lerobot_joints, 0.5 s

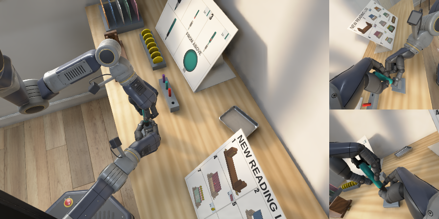R joints -31 16 -28 58 31 2 55, 404 269 848, -7 94 -34, 100 7 0, 3, tips 16 34 124, 16 60 126, 6 45 63, -10 43 56, -22 42 51. L joints 93 22 -76 106 52 -86 -48, 403 272 903, 0 0 -100, -74 67 0, 9, tips 15 -36 123, 24 -58 124, 6 -62 125, -10 -41 57, -21 -41 52. Torso joints 650. Base. Camera 484 -205 1666, -1 54 -84, 100 -7 -6
{"right_j1.pos": -31.3, "right_j2.pos": 16.5, "right_j3.pos": -28.3, "right_j4.pos": 57.7, "right_j5.pos": 30.9, "right_j6.pos": 1.7, "right_j7.pos": 55.1, "right_grip.pos": 3, "right_thumb_x.pos": 15.8, "right_thumb_y.pos": 34.3, "right_thumb_z.pos": 124.2, "right_index_x.pos": 15.7, "right_index_y.pos": 59.5, "right_index_z.pos": 125.6, "right_middle_x.pos": 6.3, "right_middle_y.pos": 45.1, "right_middle_z.pos": 63.0, "right_ring_x.pos": -9.9, "right_ring_y.pos": 43.3, "right_ring_z.pos": 55.9, "right_little_x.pos": -21.9, "right_little_y.pos": 41.6, "right_little_z.pos": 51.2, "left_j1.pos": 93.4, "left_j2.pos": 22.2, "left_j3.pos": -76.2, "left_j4.pos": 105.9, "left_j5.pos": 51.6, "left_j6.pos": -85.6, "left_j7.pos": -48.1, "left_grip.pos": 9, "left_thumb_x.pos": 15.4, "left_thumb_y.pos": -35.8, "left_thumb_z.pos": 123.3, "left_index_x.pos": 23.8, "left_index_y.pos": -57.8, "left_index_z.pos": 124.2, "left_middle_x.pos": 6.2, "left_middle_y.pos": -61.5, "left_middle_z.pos": 124.6, "left_ring_x.pos": -9.7, "left_ring_y.pos": -40.5, "left_ring_z.pos": 57.1, "left_little_x.pos": -21.3, "left_little_y.pos": -40.6, "left_little_z.pos": 51.6, "t1.pos": 650.1, "forward.pos": 0.0, "left.pos": 0.0, "turn_left.pos": 0.0}

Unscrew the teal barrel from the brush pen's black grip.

{"right_j1.pos": -31.7, "right_j2.pos": 16.3, "right_j3.pos": -27.6, "right_j4.pos": 58.0, "right_j5.pos": 30.8, "right_j6.pos": 1.5, "right_j7.pos": 54.8, "right_grip.pos": 0, "right_thumb_x.pos": 19.7, "right_thumb_y.pos": 63.8, "right_thumb_z.pos": 111.3, "right_index_x.pos": 21.6, "right_index_y.pos": 29.2, "right_index_z.pos": 110.5, "right_middle_x.pos": 6.3, "right_middle_y.pos": 45.2, "right_middle_z.pos": 63.0, "right_ring_x.pos": -10.2, "right_ring_y.pos": 42.8, "right_ring_z.pos": 55.4, "right_little_x.pos": -21.3, "right_little_y.pos": 40.8, "right_little_z.pos": 51.5, "left_j1.pos": 104.1, "left_j2.pos": -6.5, "left_j3.pos": -74.6, "left_j4.pos": 115.5, "left_j5.pos": 18.9, "left_j6.pos": -86.0, "left_j7.pos": -41.2, "left_grip.pos": 0, "left_thumb_x.pos": 17.4, "left_thumb_y.pos": -57.9, "left_thumb_z.pos": 114.2, "left_index_x.pos": 21.7, "left_index_y.pos": -48.7, "left_index_z.pos": 121.1, "left_middle_x.pos": 5.6, "left_middle_y.pos": -47.4, "left_middle_z.pos": 118.4, "left_ring_x.pos": -10.7, "left_ring_y.pos": -42.8, "left_ring_z.pos": 55.5, "left_little_x.pos": -21.4, "left_little_y.pos": -41.8, "left_little_z.pos": 50.5, "t1.pos": 649.6, "forward.pos": -0.1, "left.pos": 0.0, "turn_left.pos": 0.0}
